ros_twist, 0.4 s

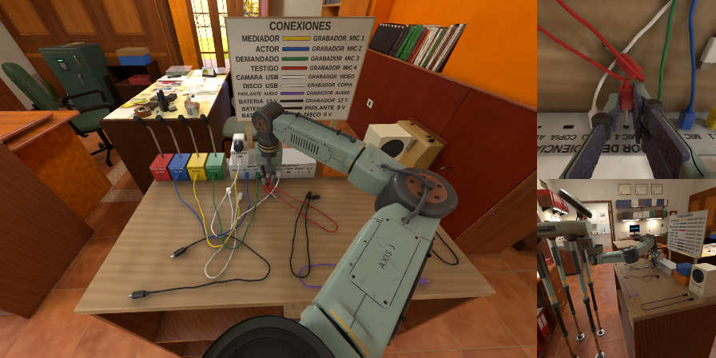R 769 2 46, 17 1 -99, -3 100 1, 14. Base. Head 0 41. Camera 240 0 503, 75 0 -66, 0 -100 0

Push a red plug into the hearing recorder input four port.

twist: {linear: {x: 0.018, y: -0.003, z: 0.002}, angular: {x: 0.01, y: 0.14, z: 0.00}}
gripper: {position: 0.009}
cmd_vel: {linear: {x: 0.000, y: 0.000}, angular: {z: 0.000}}
head: {pan: 0.00, tilt: 0.00}
